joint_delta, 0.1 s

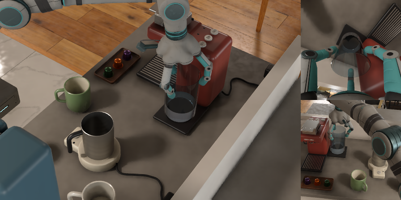R joints -39 47 1 42 -1 82 -51, 654 421 155, 13 9 -99, -1 100 9, 97, tips 0 -57 179, 50 30 179, -51 30 179. Camera 1156 -525 1196, -37 58 -73, 82 57 3

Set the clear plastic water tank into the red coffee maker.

R500498502503500496500485t500504499i489497498m512496498
